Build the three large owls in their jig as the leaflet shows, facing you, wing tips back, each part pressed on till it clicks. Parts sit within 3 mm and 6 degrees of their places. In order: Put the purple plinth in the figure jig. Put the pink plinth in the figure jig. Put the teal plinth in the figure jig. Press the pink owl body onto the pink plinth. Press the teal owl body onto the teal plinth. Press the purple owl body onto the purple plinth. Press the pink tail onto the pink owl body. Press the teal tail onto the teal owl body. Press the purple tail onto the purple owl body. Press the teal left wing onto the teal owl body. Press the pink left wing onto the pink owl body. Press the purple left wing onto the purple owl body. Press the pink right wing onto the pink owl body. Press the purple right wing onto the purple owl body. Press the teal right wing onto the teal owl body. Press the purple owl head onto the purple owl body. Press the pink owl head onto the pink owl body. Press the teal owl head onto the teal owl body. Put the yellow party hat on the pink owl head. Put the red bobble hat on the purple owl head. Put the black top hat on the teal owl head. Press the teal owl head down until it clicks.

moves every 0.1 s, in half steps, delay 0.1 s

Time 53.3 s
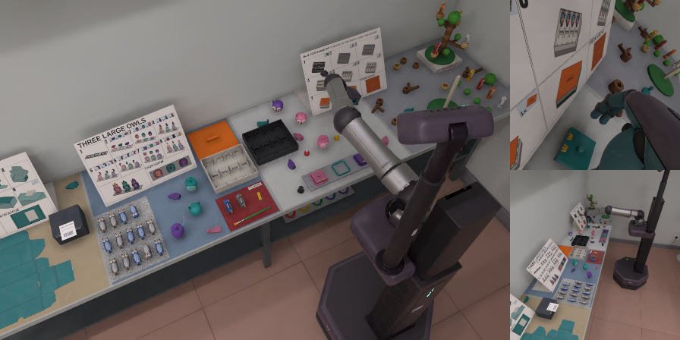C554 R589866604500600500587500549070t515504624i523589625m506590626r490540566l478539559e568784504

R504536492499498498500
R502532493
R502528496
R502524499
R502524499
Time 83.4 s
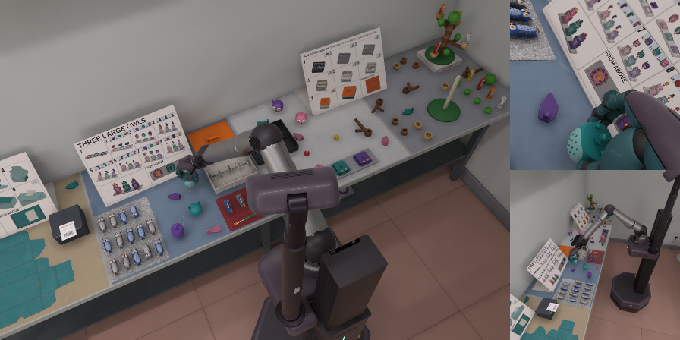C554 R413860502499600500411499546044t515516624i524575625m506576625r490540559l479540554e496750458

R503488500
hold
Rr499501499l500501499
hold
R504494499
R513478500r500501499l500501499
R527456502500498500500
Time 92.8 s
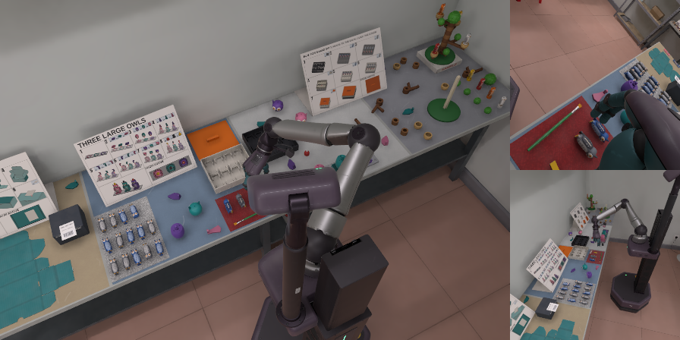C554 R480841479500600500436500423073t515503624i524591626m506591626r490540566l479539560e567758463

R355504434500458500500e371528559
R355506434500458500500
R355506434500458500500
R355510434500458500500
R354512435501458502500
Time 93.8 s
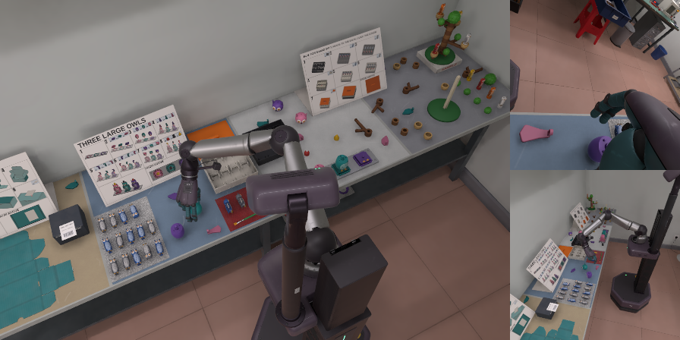C554 R420847453500600500491500400073t515503624i524591626m506591626r490540566l479539560e504773472

R389558447501466502500e355570446
R420564461501476502500e394564454
R450560476501484502500
R477542487
hold
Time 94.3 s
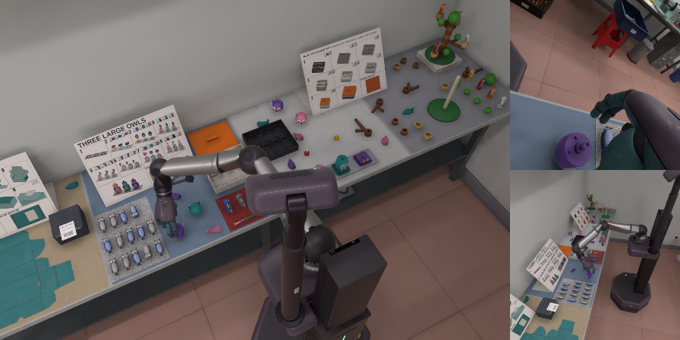C554 R404858446500600500507500400073t515503624i524591626m506591626r490540566l479539560e484784464

hold
hold
R503498500
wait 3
R504498502
hold
hold
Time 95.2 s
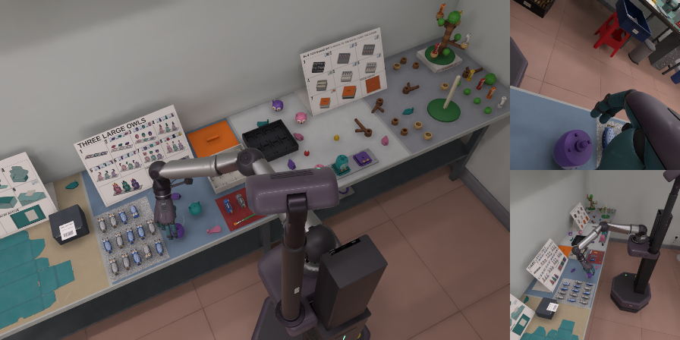C554 R404860446500600500508500400073t515503624i524591626m506591626r490540566l479539560e482786463

hold
hold
R507512499500498500500
R512528498
R512534498
R507532499500498500500
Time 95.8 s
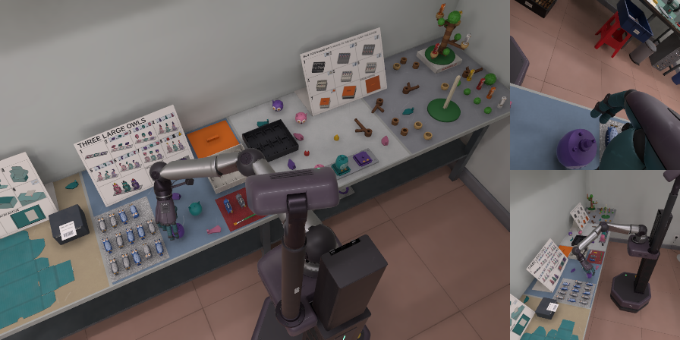C554 R404863446500600500509500400073t515503624i524591626m506591626r490540566l479539560e482787463

R504526499
R503524500
R503522500
R503522500
hold
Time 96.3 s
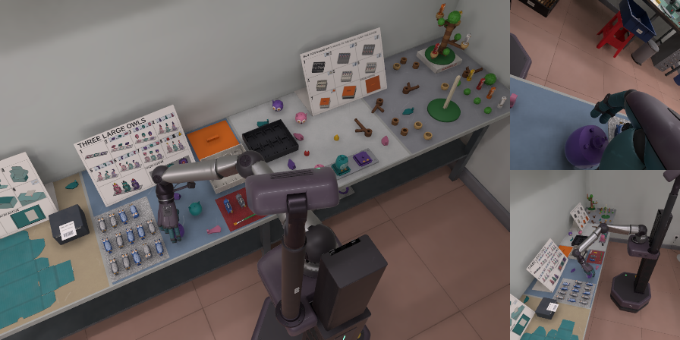C554 R405869446500600500510500400073t515503624i524591626m506591626r490540566l479539560e482790463

hold
hold
hold
Rt500506500i500496500m500495500
hold
Rt500506500i500496500m500495500
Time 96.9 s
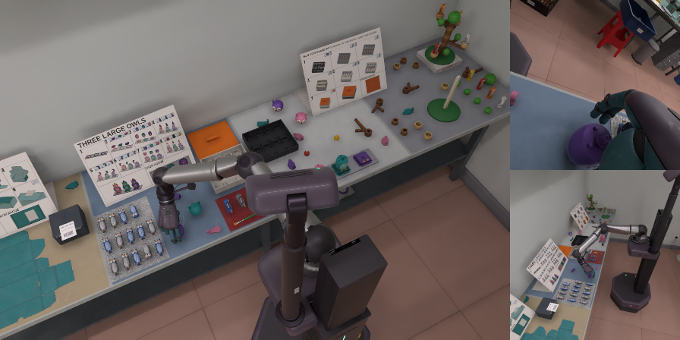C554 R405870446500600500510500400068t515506624i524588626m506589626r490540566l479539560e482791463

Rt500505500i500496500m500495500
Rt500505500i500496500m500495500
Rt500505500i500496500m500495500
Rt500504500i500495500m500495500
Rt500504500i500495500m500495500
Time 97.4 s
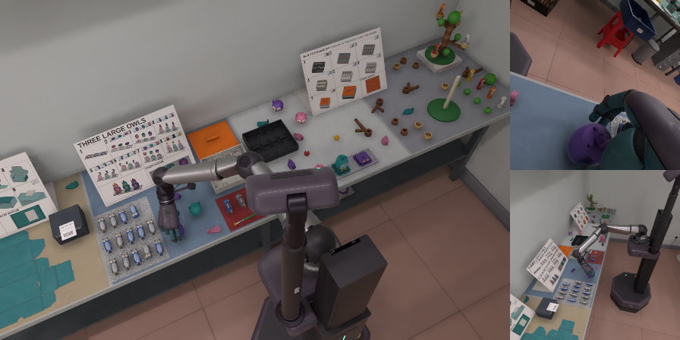C554 R405870446500600500510500400052t515514624i524582626m506580626r490540566l479539560e482791463

Rt500504500i500495500m500495500
Rt500499500i500495500m500498500
Ri500494500m500500499
R502496499t499500500i500499500m500499499
R502492499t501513499i499496499m500494499r500500499l500500499
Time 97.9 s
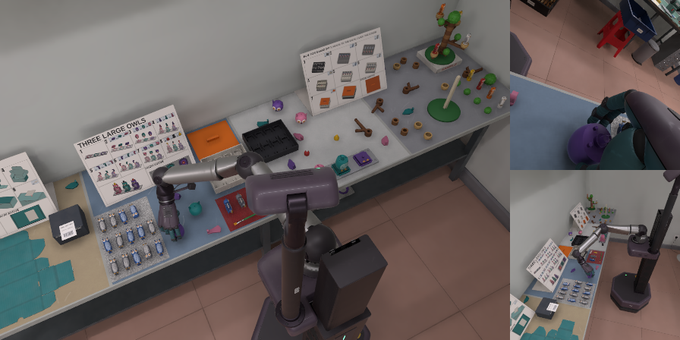C554 R405870446500600500510500400049t515513624i524575626m506578625r490540566l479539560e482791463

R502482499t502524496i499492498m500489498r500500497l501500497
R503472498t503531493i498487497m500486496
R503460498t502529493r500500497l501501497
R504450499t502529493i499485497m500484495r500500497l501500497
R503450500i499485497
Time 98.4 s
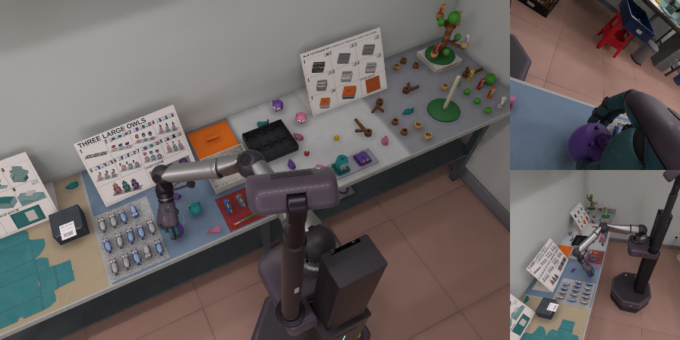C554 R405864446500600500510500400044t516517624i524575625m506576625r490540562l479539556e482787464

R503454500r500500497l500500498
R502470499
Rr500501497l500500498
hold
Rr500501498l500501498
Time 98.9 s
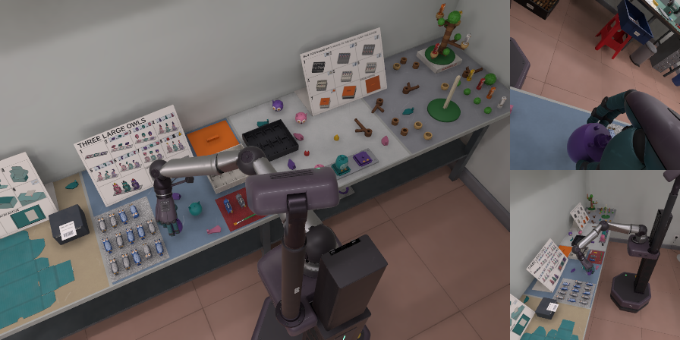C554 R405859446500600500510500400044t515516624i524575625m506576625r490541559l479539553e483784464

hold
Rr499501498
R507486499500502500500
R515462503500506500500r499501499l500501499
R533436512501516502500e551462526
R558420525501530502500
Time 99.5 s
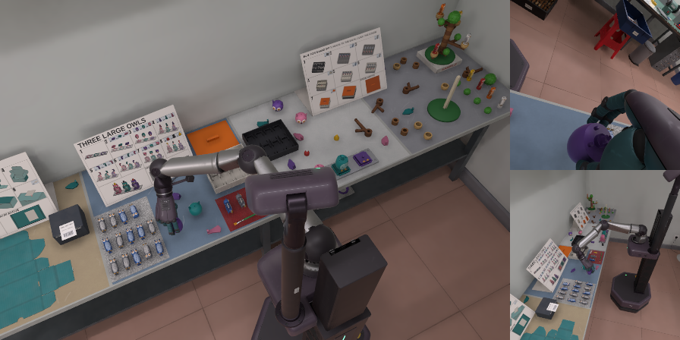C554 R407854447500600500507500400044t515516624i524575625m506576625r490542556l478541551e486781465

R585420537500544500500
R607428545500554500500
R621442549498562501500
R628454552498566501500
R632464554500568500500
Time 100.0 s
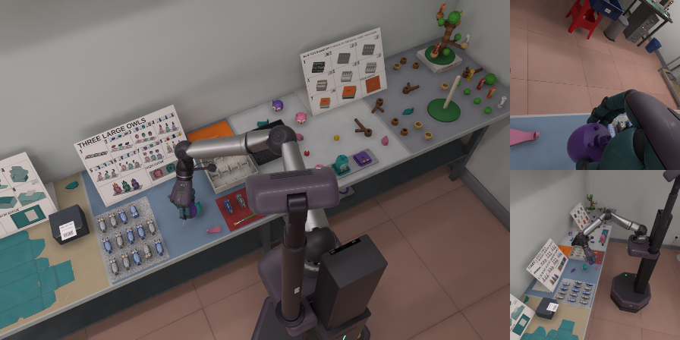C554 R424842455500600501475501403044t515516624i524575625m506576625r490542556l478541551e509769472

R632470554500568500500
R632476554500568500500e666444471
R632480554500568500500
R632482554500568500500
R632484554500568500500
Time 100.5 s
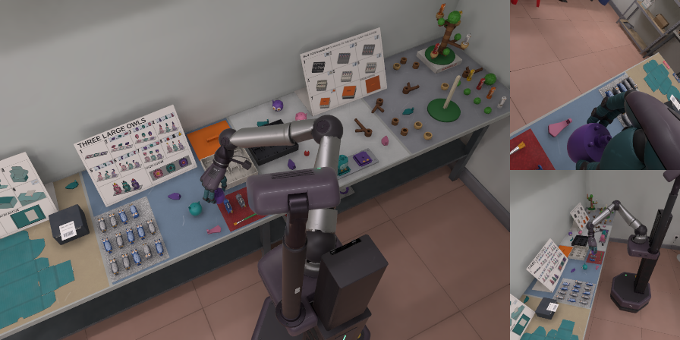C554 R450836466500600501433501426044t515516624i524575625m506576625r490542556l478541551e544756469

R630488555500568500500
R632490556500568500500
R632492556500568500500
R630494555500568500500
R632496554502568499500
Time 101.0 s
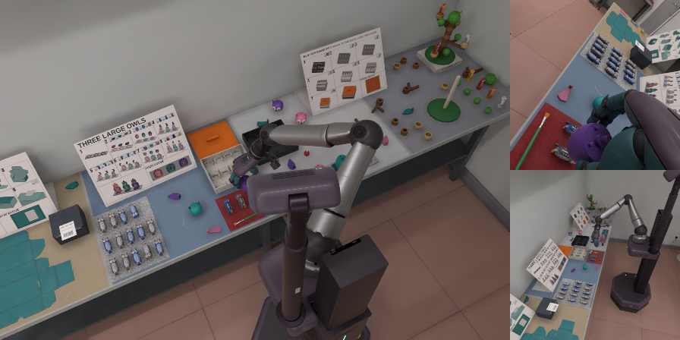C554 R477834478500600501406500466044t515516624i524575625m506576625r490542556l478541551e570745454

R630496555502568499500
R630496555502568499500
R630498555502568499500
R630500555502568499500
R630500555502568499500
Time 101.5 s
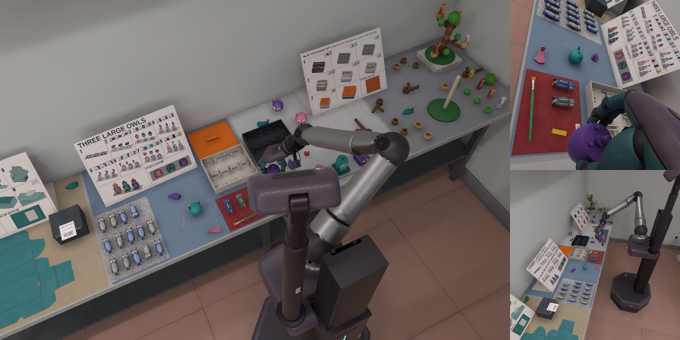C554 R506834491501600502402501518044t515516624i524575625m506576625r490542556l478541551e584737432

R630502555500570500500
R630502555502570499500
R630504555500570497500
R630504555500568497500
R630506555502568499500
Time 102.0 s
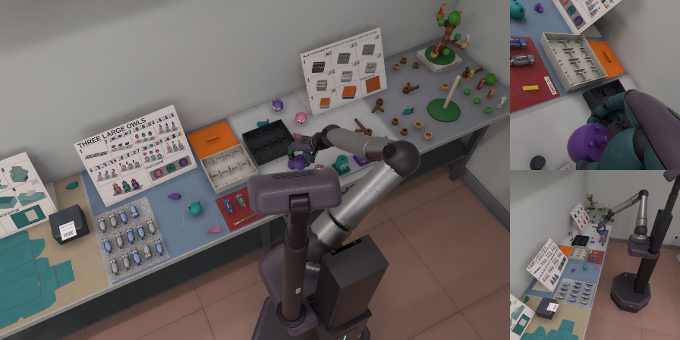C554 R532835502502600501422501562044t515516624i524574625m506576625r490542556l478541551e585732422

R630506555502568499500
R630508555502568499500
R629510556500568497500
R629514556500568497500
R629518556500568497500
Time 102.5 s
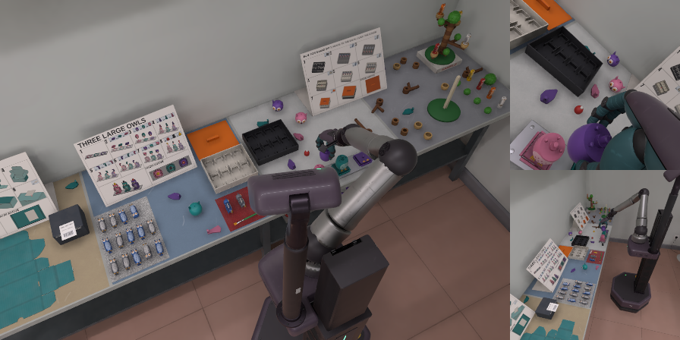C554 R556836513502600500455501589044t515516624i524574625m506576625r490542556l478541551e583729421

R628522554502568499500
R628526554500568497500
R626532553500568497500
R625542554500566497500
R613554548500560497500
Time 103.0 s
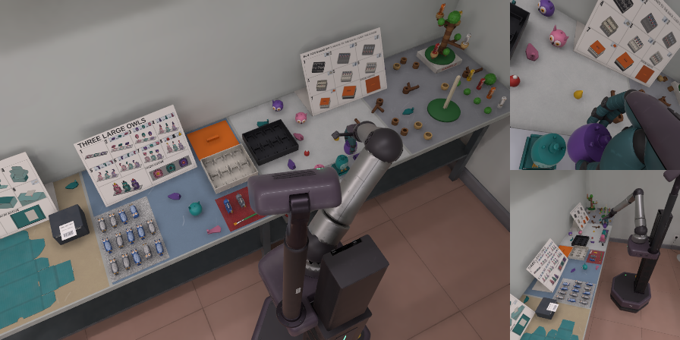C554 R585843525502600498506502600044t515516624i524574625m506576625r490542556l478541551e574730435

R595568542500552497500
R568574531500538497500
R539572517500522497500
R518554506500510497500
R504532499
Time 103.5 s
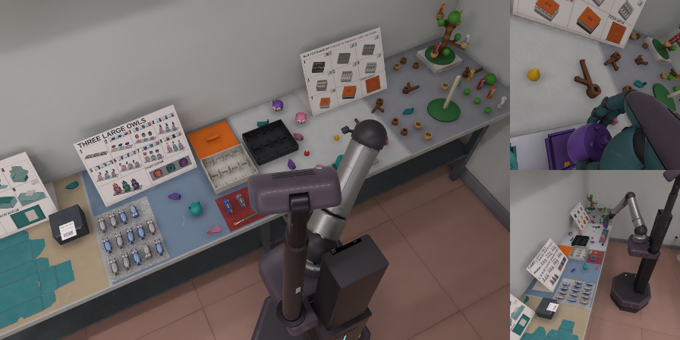C554 R599856532502600497531502595044t515516624i524574625m506576625r490542556l478541551e570740449

hold
hold
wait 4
R498498497
R496498495
hold
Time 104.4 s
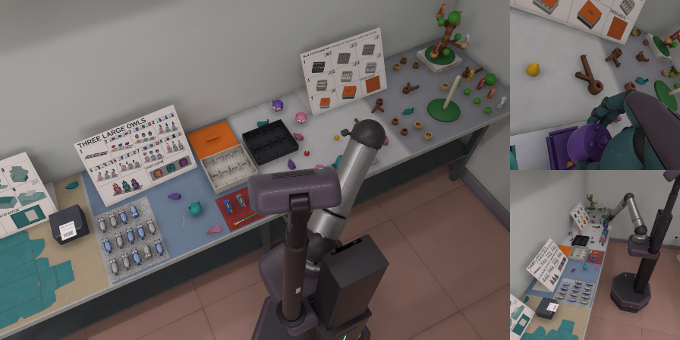C554 R599858532503600497531502595044t515516624i524574625m506576625r490542556l478541551e570741450

hold
hold
R498502501503502500500
R499506506
R498508504t503530492i498487497m499484495r500501500l500501500
R500508503
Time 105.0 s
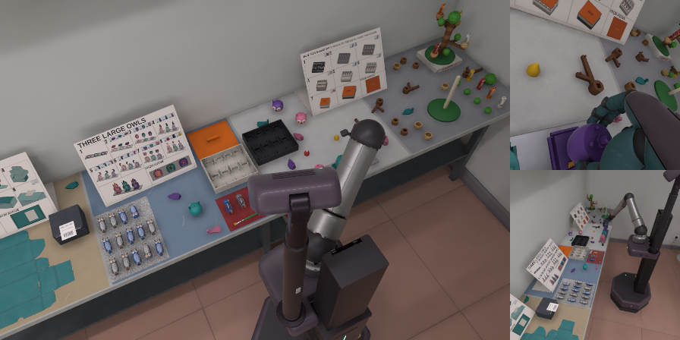C554 R599859532503600498532501595044t515516624i524574625m506576625r490542556l478541551e569742451

R499510498
R500512497
R500514497
R500514497
R499516498t501529492
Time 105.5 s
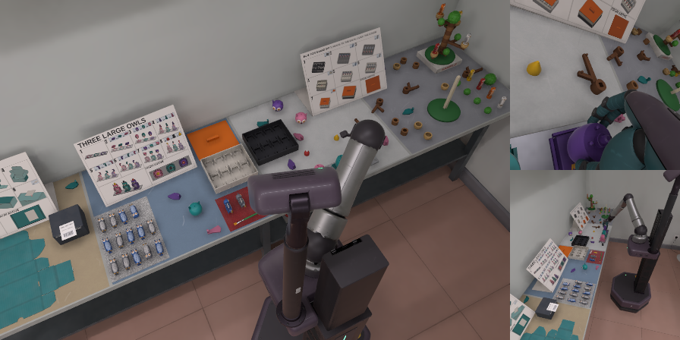C554 R599862533503600498532501595043t517517624i524575625m506576625r490543556l478542551e570744452

R498514497
R498512497
hold
R499508496
hold
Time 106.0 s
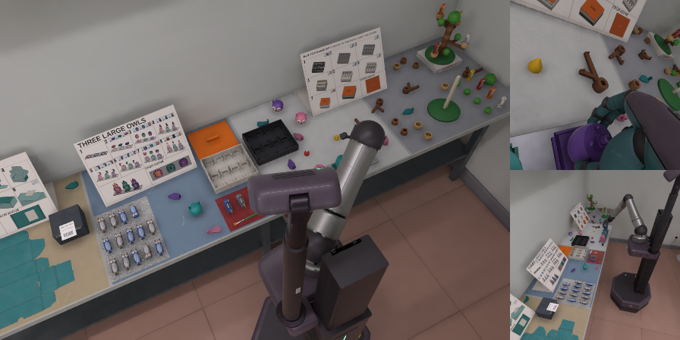C554 R599864533503600499532500595044t516516624i524574625m505575625r490543556l478542551e570745453

hold
R499502496t500515497i499494499m500492498
R499498496t500500501i500499500m500499500
Rt500498500i500502500m500502500
Rt500496500i500504500m500504500
Rt500491499i500511500m500511500r500499502l500499501
Rt499487500i500516500m500516500r500500504l501498505
Rt499491500i500511500m501510500r500499504l501499503
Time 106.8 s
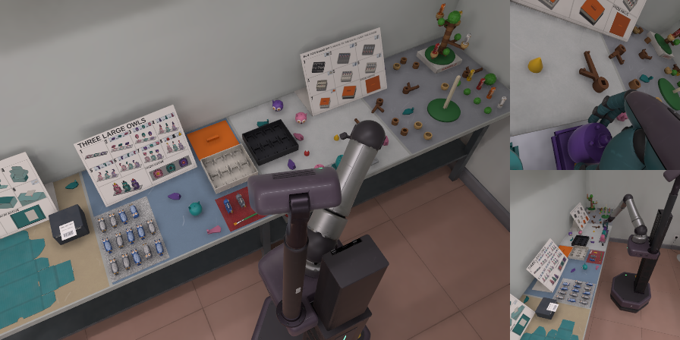C554 R599864532503600498532501595059t516509624i524583625m505584625r490542557l478542552e571745453

R499492498t499496500r500497504l501498505
R499472498r500498504l501499504
R495450497499500498500r500498504
R469434484493498495500r500500502
R435432470485494491500t500501500r500500502l500500502
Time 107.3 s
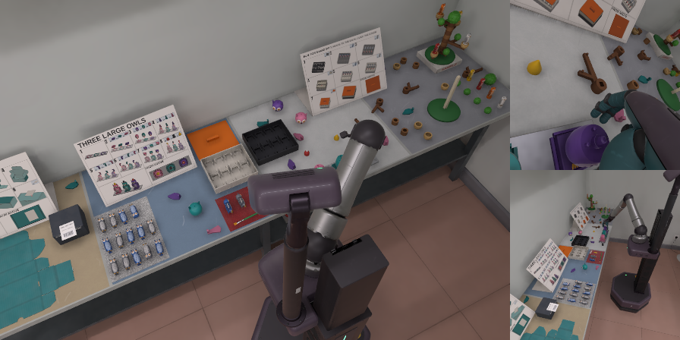C554 R599861532503600498532501595073t515502624i524591625m506591625r490540563l479539558e570743452

R399444453477488487500
R376460440473484486500
R362474433471482482500r500500501
R358482431471482482500
R357486430471480482500
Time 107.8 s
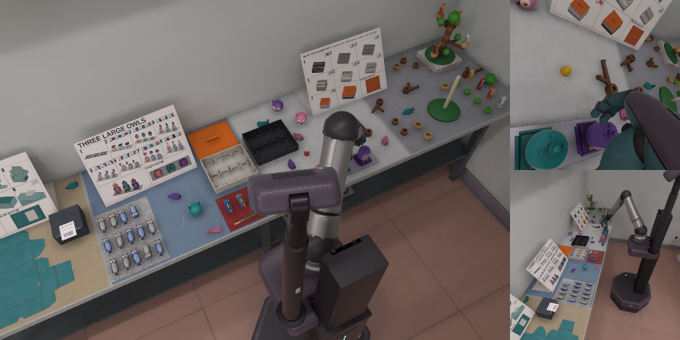C554 R580851523512598485525512596073t515503624i524591625m506591625r490540566l478539560e546730450

R357488430474480483500
R357492427475480484500
R356494428478478485500
R357496427480478485500
R357496427483478485500
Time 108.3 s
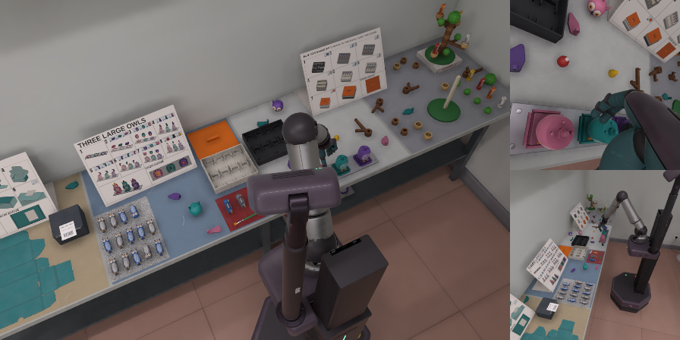C554 R552848509526592471514526595073t515503624i524591625m506591625r490540566l479539560e517725444

R356498425488478484500
R356498425490476485500
R356500425494476487500
R356500425497476487500e414502415
R358502424502476486500e417508408
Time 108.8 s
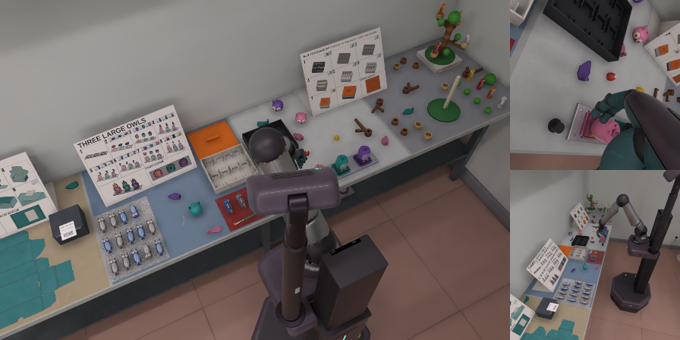C554 R523848494541586469502534594073t515503624i524591625m506591625r490540566l479539560e495724429

R358502424503476485500
R359504423508478484500
R358504424512478483500
R358506424515478483500
R358508424519478482500
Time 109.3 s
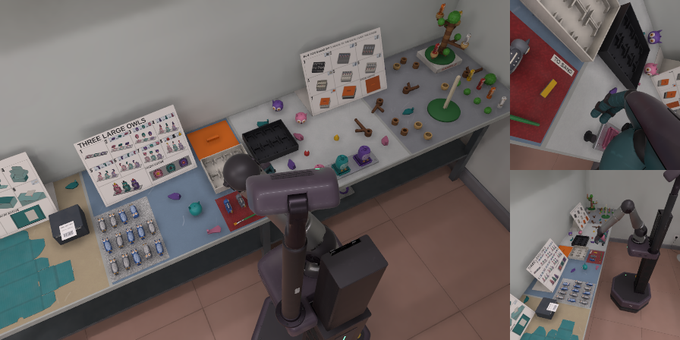C554 R494848479554582479490531595073t515503624i524591625m506591625r490540566l479539560e478727409

R359512423521478481500
R361514421523478481500
R361518421525478480500
R362522423527480479500
R362530423528482478500
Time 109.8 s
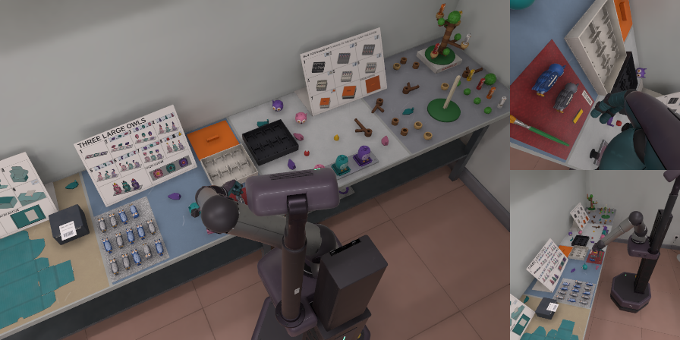C554 R463851463567574503477517596073t515503624i524591625m506591625r490540566l479539560e462742380

R366538425528482478500
R377550429527484479500
R395558438525486480500
R424564456519490485500
R452560472514494492500
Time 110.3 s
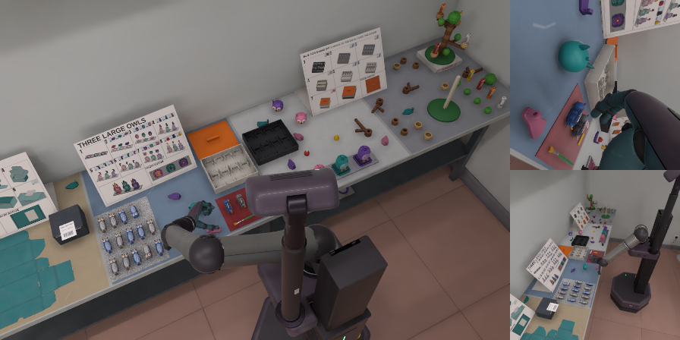C554 R437859449576560524468503595073t515503624i524591625m506591625r490540566l479539560e453765366

R478542485
R492522493
hold
hold
hold
